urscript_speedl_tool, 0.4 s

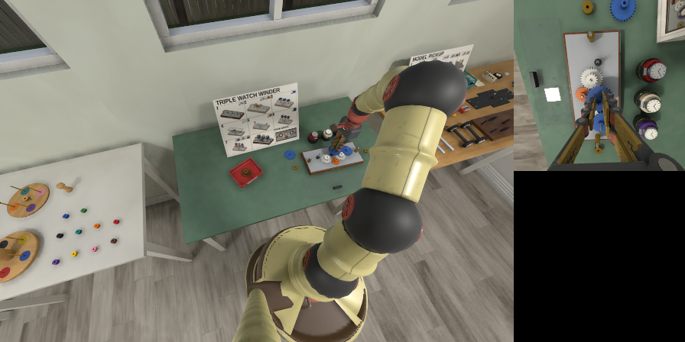R 400 794 558, -1 100 0, -24 0 97, 13. Base. Camera 887, 0 88 47, 100 0 0

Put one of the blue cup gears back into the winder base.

speedl(in_tool([0.001, -0.002, 0.013, 0.00, 0.00, 0.00]), a=5)
rq_move(237)
set_base([0.000, 0.000, 0.000])
